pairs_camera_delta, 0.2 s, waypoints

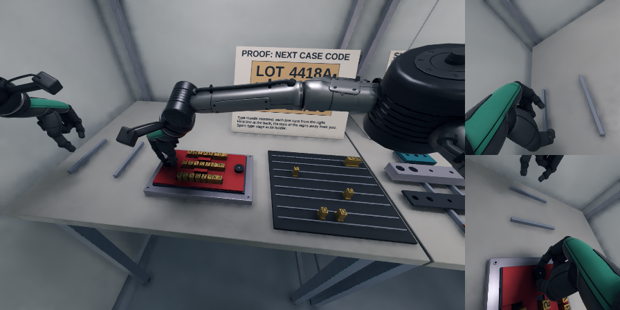R -182 17 475, -2 75 67, -77 -44 47, 7, tips 8 31 123, 18 62 125, 6 44 66, -10 41 58, -22 41 53. L -409 -39 443, -1 74 67, 21 66 -73, 26, tips 15 -18 124, 15 -75 125, 6 -43 74, -10 -40 66, -21 -39 60. Base. Camera 372, 1 -74 -67

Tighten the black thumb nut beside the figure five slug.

R: position x=+0 y=-1 z=+1 rotation rx=-0.1 ry=+8.3 rz=+7.5 grip=-7 thumb thumb_x=+16 thumb_y=+34 thumb_z=-15 index index_x=+3 index_y=-30 index_z=-14 middle middle_x=+0 middle_y=+0 middle_z=-2 ring ring_x=+0 ring_y=+0 ring_z=-1 little little_x=+0 little_y=+1 little_z=-2 | L: position x=+0 y=+0 z=+0 grip=-1 index index_x=+0 index_y=+1 index_z=+0 middle middle_x=+0 middle_y=+0 middle_z=+0 ring ring_x=+0 ring_y=+0 ring_z=-1 little little_x=+0 little_y=+0 little_z=+0 | base forward=+0 left=+0 turn_left=+0.0
